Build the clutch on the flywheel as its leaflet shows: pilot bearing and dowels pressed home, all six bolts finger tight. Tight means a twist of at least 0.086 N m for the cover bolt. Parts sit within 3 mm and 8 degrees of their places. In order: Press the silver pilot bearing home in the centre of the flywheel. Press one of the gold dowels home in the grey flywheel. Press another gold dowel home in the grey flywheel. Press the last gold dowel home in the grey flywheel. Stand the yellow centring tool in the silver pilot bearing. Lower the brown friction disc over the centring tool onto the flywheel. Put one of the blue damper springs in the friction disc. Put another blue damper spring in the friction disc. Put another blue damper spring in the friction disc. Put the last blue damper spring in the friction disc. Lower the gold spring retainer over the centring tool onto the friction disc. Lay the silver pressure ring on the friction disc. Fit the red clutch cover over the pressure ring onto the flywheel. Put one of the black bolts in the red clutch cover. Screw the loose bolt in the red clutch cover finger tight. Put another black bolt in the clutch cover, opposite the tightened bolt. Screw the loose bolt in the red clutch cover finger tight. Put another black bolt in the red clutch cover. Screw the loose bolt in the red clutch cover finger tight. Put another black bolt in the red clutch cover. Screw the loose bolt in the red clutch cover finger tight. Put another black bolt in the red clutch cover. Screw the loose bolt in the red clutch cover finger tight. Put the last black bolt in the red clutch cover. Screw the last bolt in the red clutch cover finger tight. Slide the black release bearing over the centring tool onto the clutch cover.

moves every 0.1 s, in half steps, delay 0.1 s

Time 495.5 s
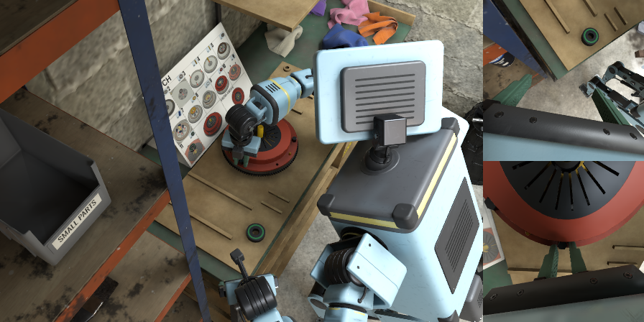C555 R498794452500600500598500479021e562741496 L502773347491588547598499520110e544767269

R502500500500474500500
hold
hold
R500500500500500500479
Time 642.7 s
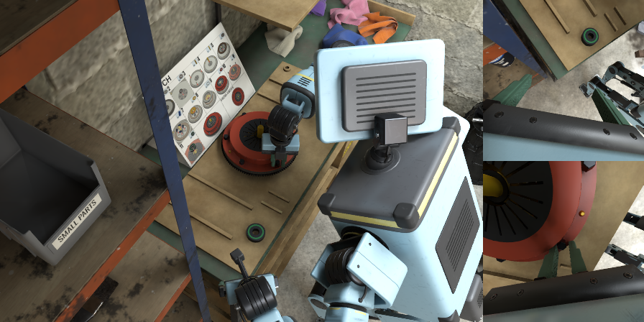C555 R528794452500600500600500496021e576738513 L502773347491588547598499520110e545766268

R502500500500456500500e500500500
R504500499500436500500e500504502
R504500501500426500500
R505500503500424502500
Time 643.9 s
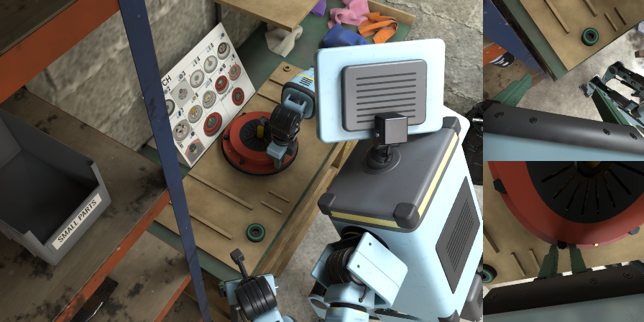C555 R529794452500600500553500585021e576742514 L502773347491588547598499520110e545766268

hold
hold
hold
R500500500502506500500
R500500498500530500500e502488498
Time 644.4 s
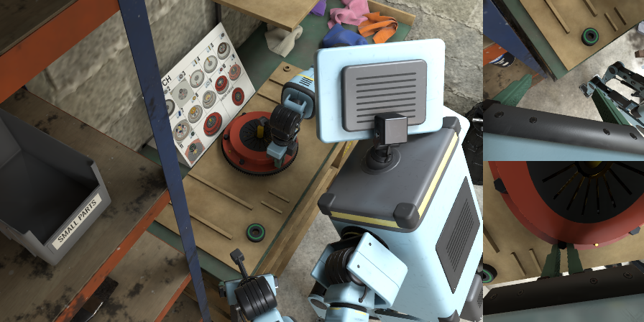C555 R529794452500600500552500585014e576742514 L502773347491588547598499520110e545766268

R498500498500556500500
R497500496500570500500
R496500499500574500500
R496500499500574500500
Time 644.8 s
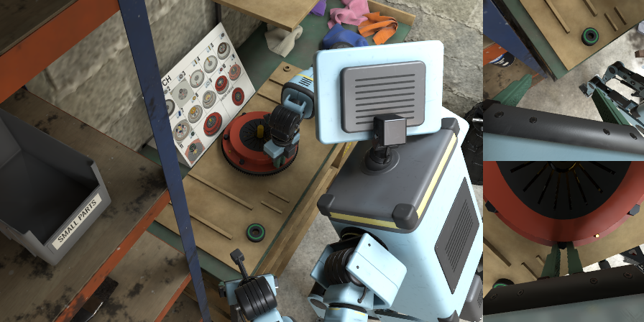C555 R529794452500600500578500562014e576740513 L502773347491588547598499520110e545767269

R496500499500574500500
R496500501500570500500e499486494
R498500500500560500500e501482496
R498500500500538500500e500494498
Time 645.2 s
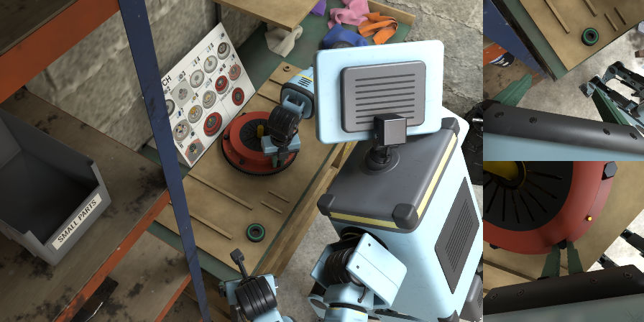C555 R528794452500600500599500513014e576738513 L502773347491588547598499520110e545767269

R500500500500514500515e500500500
R500500500500502500507
hold
hold
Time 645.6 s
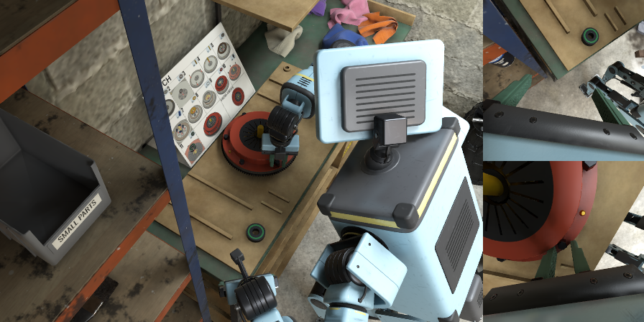C555 R528794452500600500600500496021e576737512 L502773347491588547598499520110e545766269

R502500500500494500500
R502500502500470500500
R504500501500444500500
R504502501500430500500
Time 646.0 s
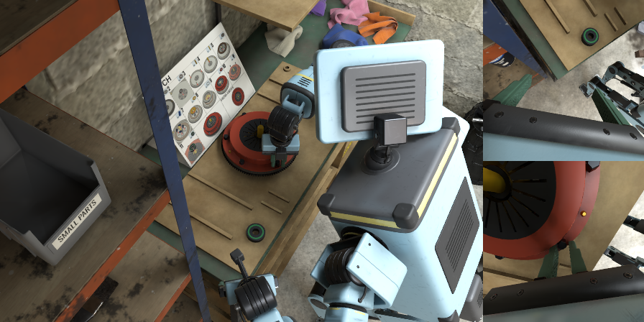C555 R528794452500600500600500505021e576737513 L502773347491588547598499520110e545766269

R504502501500426500500
R502500502500426500500e500506502
R503500504500426500500e500502500
R503500504502430500500
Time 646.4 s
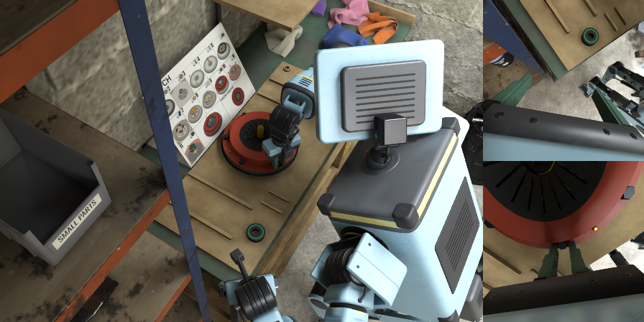C555 R529794452500600500583500555021e576740513 L502773347491588547598499520110e545766269

R503500504500440500500
R502500502500464500500
R500500500500486500500
hold
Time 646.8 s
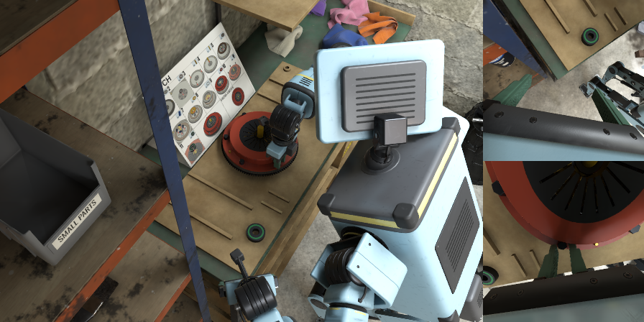C555 R529794453500600500554500584021e576741514 L502773347491588547598499520110e545766268

R500500500
R500500500500502500479
hold
R500500500500500500500
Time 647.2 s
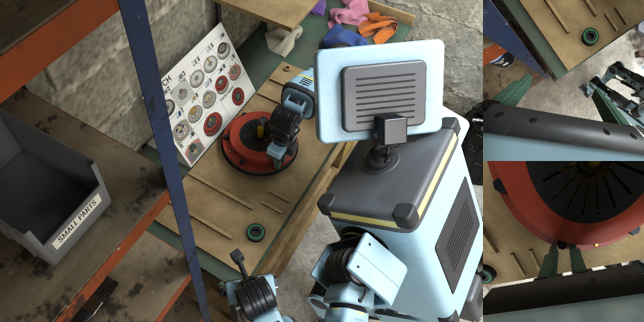C555 R529794452500600500553500585018e576741514 L502773347491588547598499520110e545766268

hold
R500500500500504500500
R500500498500530500500
R498500498500556500500
